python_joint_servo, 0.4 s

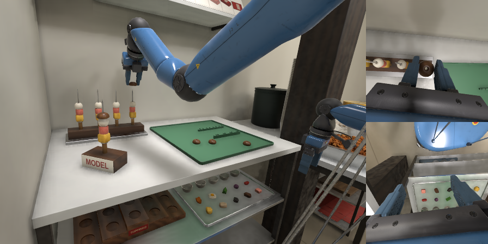R joints 5 -44 141 0 -94 -5, 192 -224 816, 7 0 -100, 0 100 0, 94. L joints 4 47 79 10 -93 167, 773 223 1078, 56 -13 -82, -23 -97 0, 33. Torso joints 657. Camera -2 560 1129, 75 -61 -26, -62 -78 6
right.servo_j([0.088, -0.762, 2.468, 0.007, -1.634, -0.090])
right.gripper.move(0.094)
left.servo_j([0.065, 0.829, 1.377, 0.170, -1.617, 2.909])
left.gripper.move(0.033)
torso.move(0.657)

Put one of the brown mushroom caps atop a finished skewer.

left.servo_j([0.062, 0.842, 1.315, 0.168, -1.565, 2.902])
left.gripper.move(0.028)
